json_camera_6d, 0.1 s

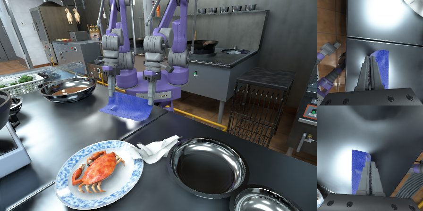R -233 -57 837, -6 96 28, 47 -22 86, 3. L -32 -15 737, -6 96 28, -47 22 -85, 3. Camera 1181, -5 -89 -46
{"right": {"position": [-0.233, -0.057, 0.837], "rotation": [-0.881, -0.182, 0.436, 0.468, -0.218, 0.856], "gripper": 0.003}, "left": {"position": [-0.032, -0.015, 0.737], "rotation": [0.878, 0.185, -0.441, -0.474, 0.216, -0.854], "gripper": 0.003}}

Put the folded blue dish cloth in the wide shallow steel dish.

{"right": {"position": [-0.234, -0.063, 0.832], "rotation": [-0.881, -0.184, 0.436, 0.468, -0.202, 0.860], "gripper": 0.000}, "left": {"position": [-0.032, -0.022, 0.732], "rotation": [0.880, 0.184, -0.439, -0.471, 0.200, -0.859], "gripper": 0.006}}
